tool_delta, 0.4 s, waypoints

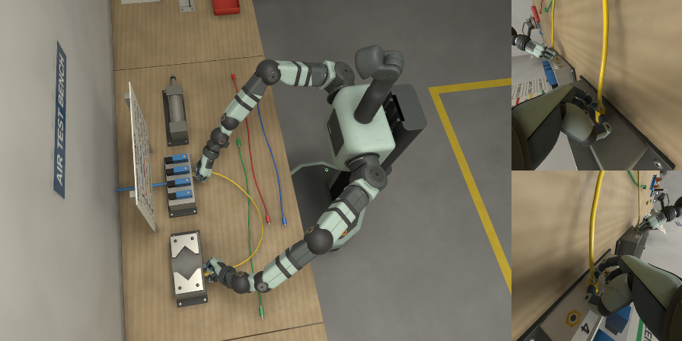R -151 1484 620, -69 72 1, 16 17 -97, 3, tips 16 27 91, 20 49 93, 5 37 53, -8 36 47. L -88 1484 232, -65 72 -24, 17 -18 -97, 5, tips 18 -26 91, 16 -49 92, 5 -38 53, -8 -36 47. Base. Camera 1522, 6 92 40, 100 -6 0

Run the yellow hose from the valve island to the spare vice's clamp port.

R497501497500500500503t500498500i495503501m500500500r500500500 L497501497500500500503t500502500i500498500m500500500r500501500 B500500500
